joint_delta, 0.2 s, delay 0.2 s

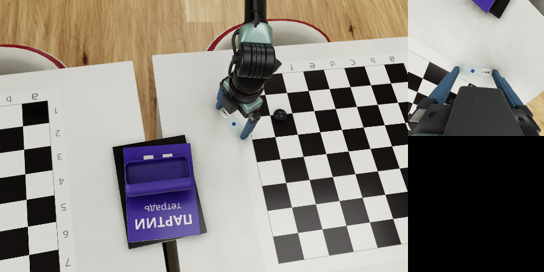R joints -19 74 95 68 -76 -80 52, 551 -141 12, 0 0 -100, -97 23 0, 80. Torso joints 530. Camera 692 -553 870, -17 36 -92, 76 64 11

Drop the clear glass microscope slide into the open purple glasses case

R499500500503501500498493
